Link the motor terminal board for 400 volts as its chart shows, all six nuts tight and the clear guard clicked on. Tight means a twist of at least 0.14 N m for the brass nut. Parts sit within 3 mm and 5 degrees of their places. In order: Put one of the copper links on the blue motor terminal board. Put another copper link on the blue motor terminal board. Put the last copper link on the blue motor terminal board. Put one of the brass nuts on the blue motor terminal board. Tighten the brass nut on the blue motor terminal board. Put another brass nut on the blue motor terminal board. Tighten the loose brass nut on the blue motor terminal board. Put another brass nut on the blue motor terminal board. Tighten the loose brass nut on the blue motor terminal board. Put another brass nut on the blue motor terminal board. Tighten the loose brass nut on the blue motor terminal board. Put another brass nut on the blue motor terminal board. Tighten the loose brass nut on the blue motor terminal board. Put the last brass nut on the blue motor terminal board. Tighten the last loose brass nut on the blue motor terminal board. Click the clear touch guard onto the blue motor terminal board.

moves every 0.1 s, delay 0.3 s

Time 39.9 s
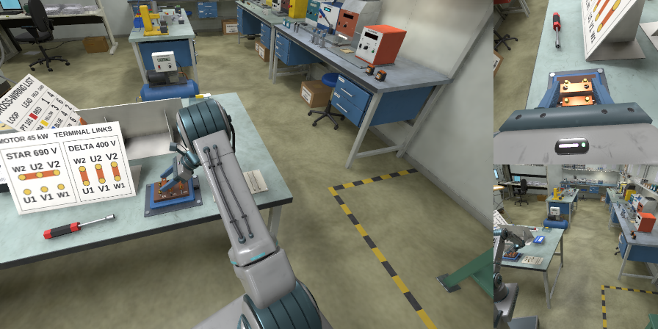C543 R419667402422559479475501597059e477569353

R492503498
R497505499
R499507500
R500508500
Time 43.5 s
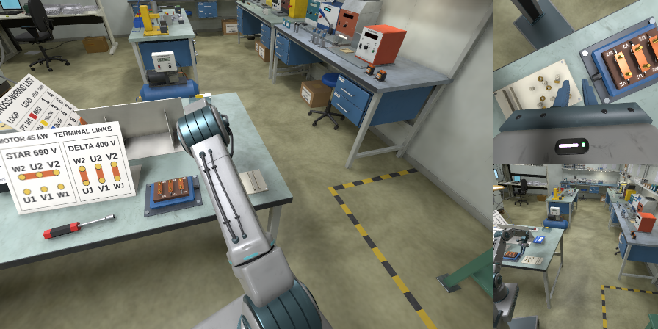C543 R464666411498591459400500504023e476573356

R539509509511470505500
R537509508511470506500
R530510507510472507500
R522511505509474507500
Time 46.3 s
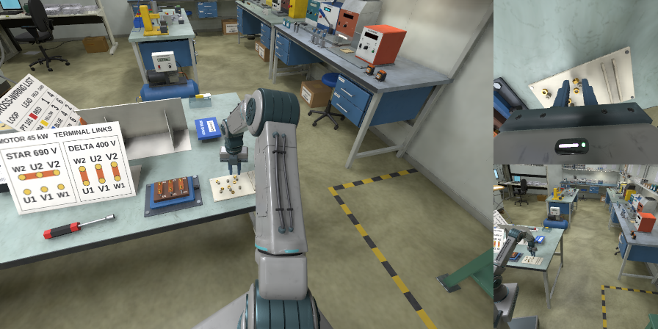C543 R488677425500600499600500503023e513565359

hold
hold
R500500499500497500500e507502501
R500501499500493500500e511503501
R501503499500489500500e513505503
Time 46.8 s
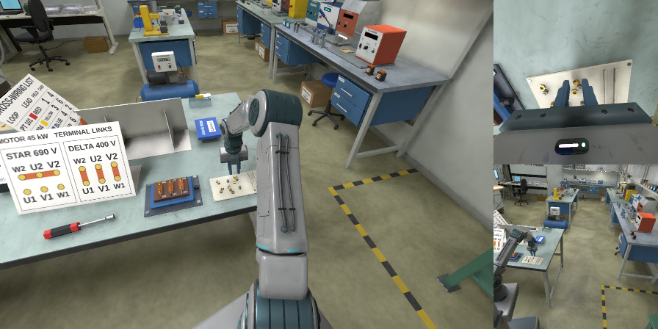C543 R487677426500600499599500517023e514566360

R500506499500487500500e514507504
R500510499500490500500e512509505
R500512499500494500500e508510505
R500510500500497500500e506508504
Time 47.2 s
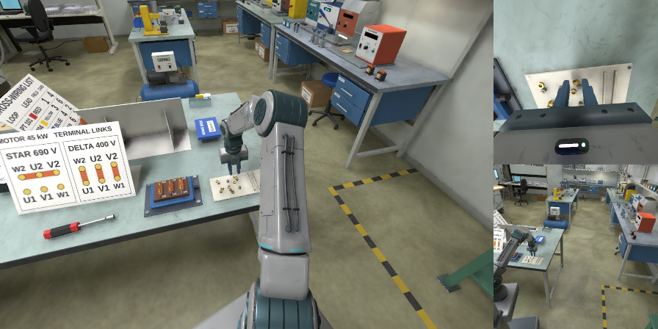C543 R487678425500600499596500526023e518567361

R500508500e505507503
R500504500
hold
hold
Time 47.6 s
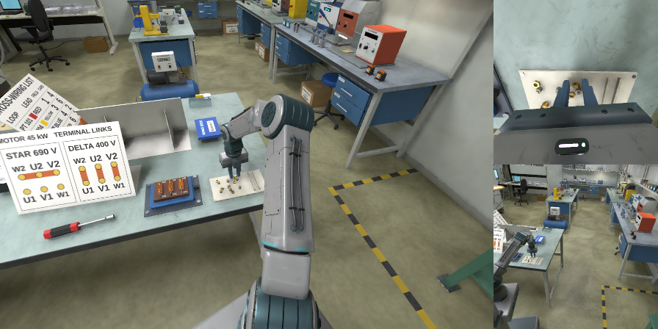C543 R487682425500600499593500537023e522571363

R500500500500500500477
hold
hold
hold
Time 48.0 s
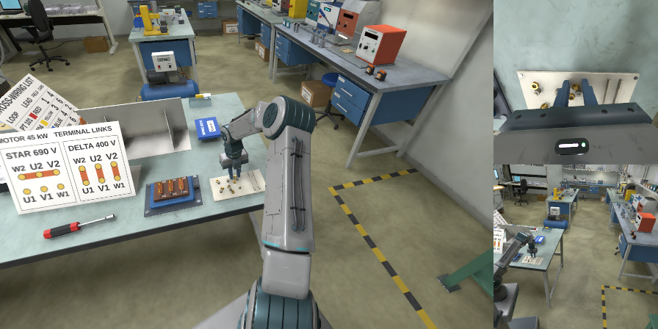C543 R487683425500600499593501537023e523572363

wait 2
R500496500
R500491500e507497498
R502486498502500501500e513492494
R504483496505501502500e513484488
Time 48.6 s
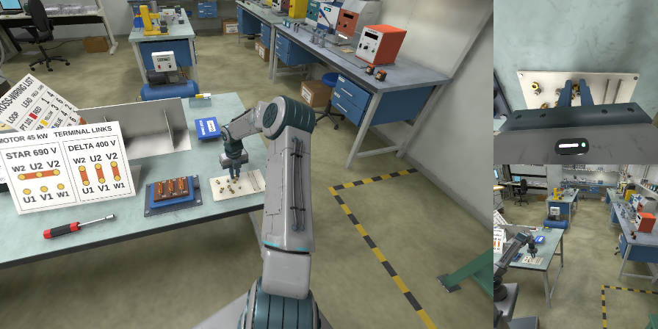C543 R487683425500600499593501537014e523572363

R506484492512502505500
R509489488518502507500
R513494484522503508500
R512497482523503508500
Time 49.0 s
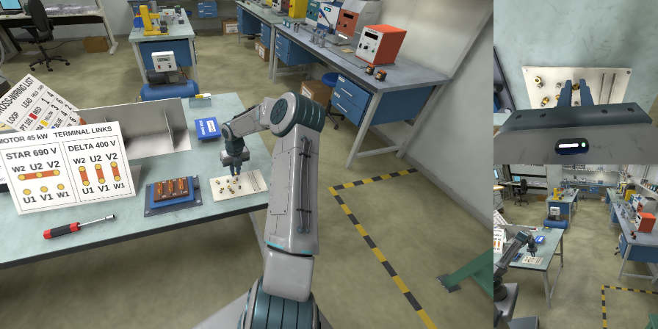C543 R488677424498600505593500536014e526569360

R509498484519502507500
R506499486515502506500
R505500489513502505500e441488486
R505497491513502505500e451495490
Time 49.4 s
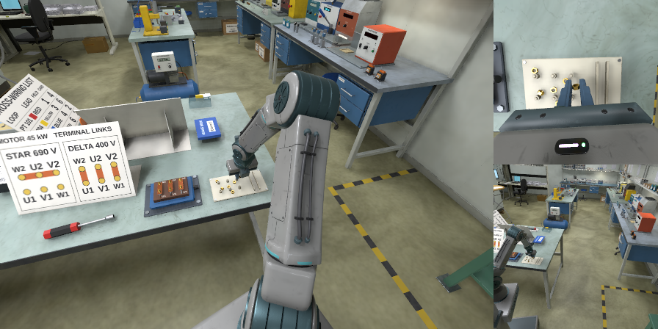C543 R494675416487591539595500531014e521550345

R510499490517502506500e459503497
R512502486522503507500e462513506
R513505486521504505500e466521514
R511509489516503503500e470527519
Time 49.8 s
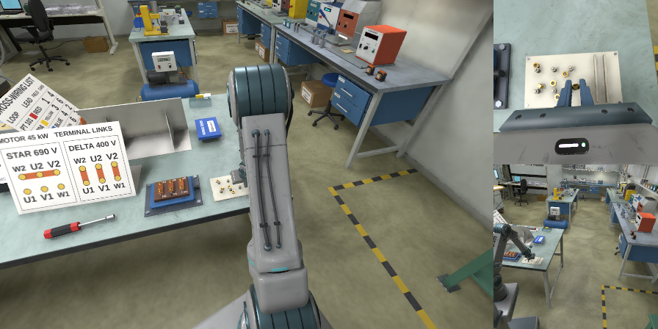C543 R496674412482582554596501529014e504547341

R506514494510501502500e475528519
R502516498e478526515
R500512500e485517509
R499507500
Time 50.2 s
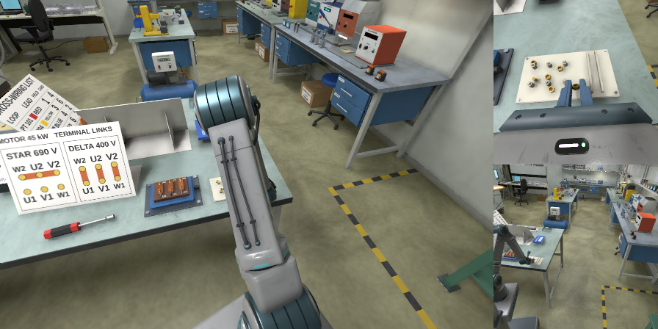C543 R501677406481564575597500525014e490554346

R500504500
R500502500500500500514
R500501500500500500509
hold
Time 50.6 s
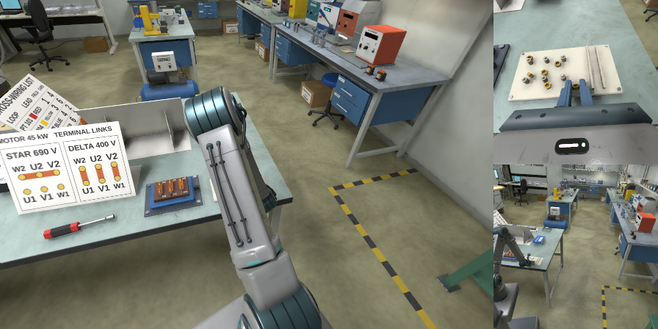C543 R501681406480562576597500525014e483561350

hold
hold
hold
hold
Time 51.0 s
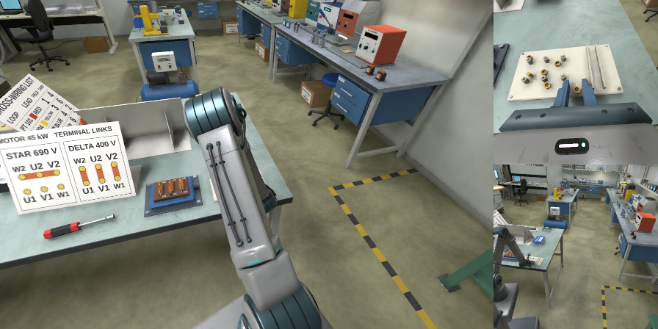C543 R501681406480562576597500525023e483562351

hold
R500497500
R500493500
R501488499497501500500
R501485499494503499500
R500487498487506497500
R500492497480509496500
R500496496475511496500
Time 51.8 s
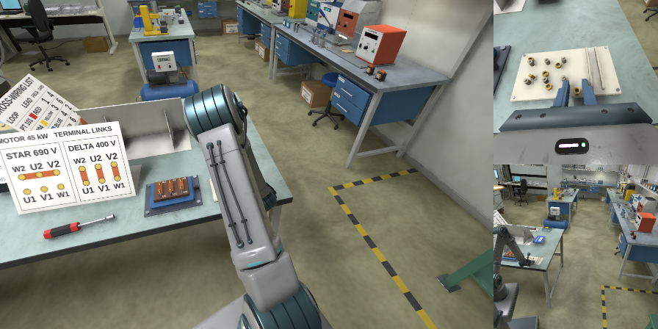C543 R501677406481564574597500524023e485556346

R502499495473512496497
R504500497477510496507
R504500499483508498515
R502500499485507499500e552503511
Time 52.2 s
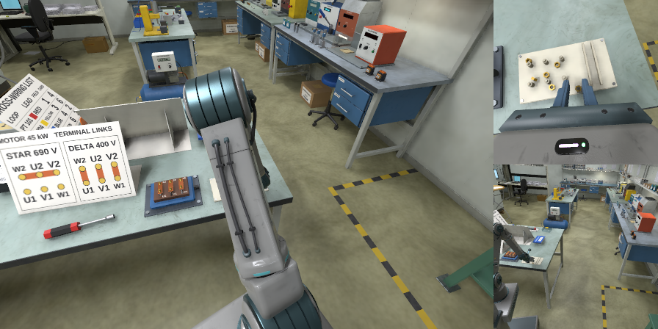C543 R501675405491582557599502513023e490547338

R501502498483507500485
R499503498479509501500
R499503499478510502500
R498502499482508502500
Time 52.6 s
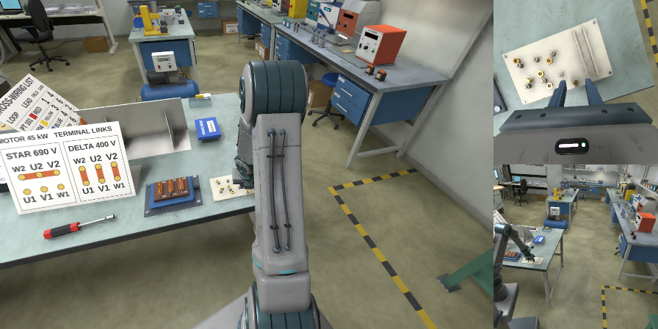C543 R501675404500595532600500499035e511544339

R499501499488505502500
hold
hold
R499501500500500500500
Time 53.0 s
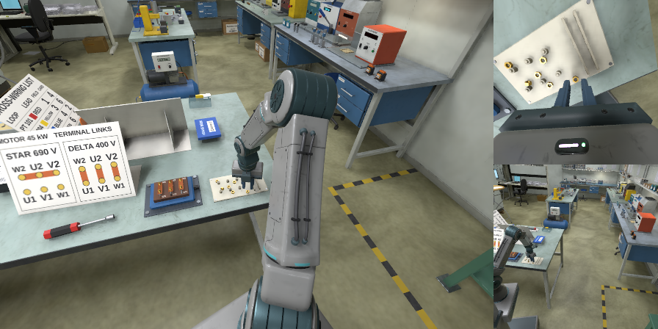C543 R501676403501600504599500486020e524552346

hold
R500501500500500500503
R500503499
R500507499500501500500
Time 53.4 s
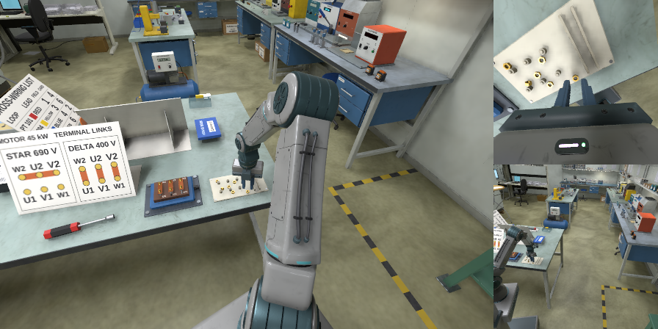C543 R501676404499600499599500484020e526553348

R499513500
R499516500
R500513500
R500508500
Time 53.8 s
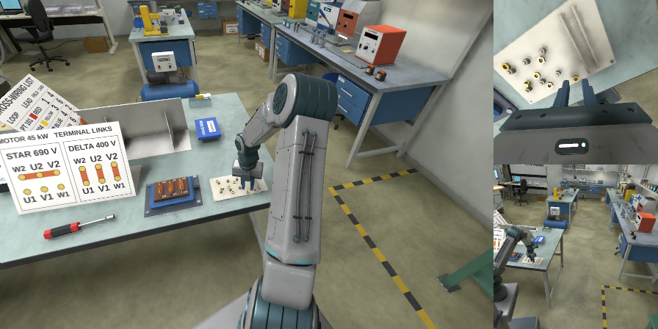C543 R501678403499600499599500484023e525554349

R500504500
hold
R500500500500500500477
hold
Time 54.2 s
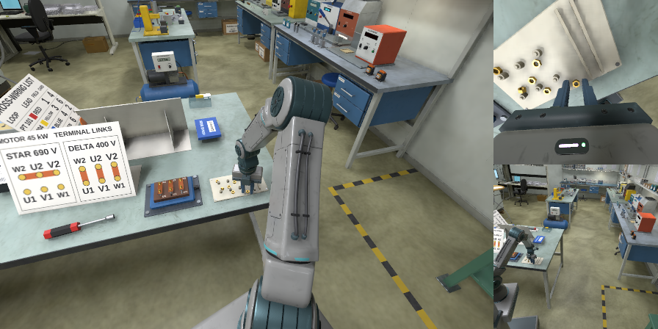C543 R501683403499600499599500483023e525557352

hold
hold
hold
hold
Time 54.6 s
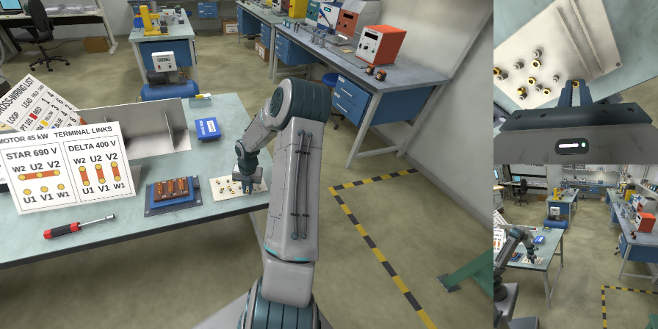C543 R501683403499600499599500483012e525557352

R500497500
R500493500
R500487500
R498483500
